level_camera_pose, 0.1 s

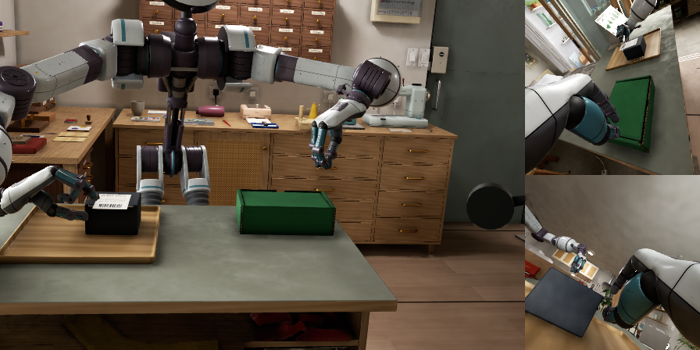R -376 416 1298, 88 45 11, 45 -89 6, 15, tips 21 33 153, 23 83 155, 8 55 93. L 182 337 1535, -7 100 -5, 74 9 66, 5, tips 21 -45 154, 30 -70 155, 6 -70 154. Base. Camera 1361, 1 24 97, 100 -6 0
R406604574588545511545411506015t500500500i500500500m500500500 L545584634493600495574509566005t500500500i500500500m500500500 B500500500

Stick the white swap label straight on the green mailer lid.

R410604575588545511545411506016i500501500 Li500501499
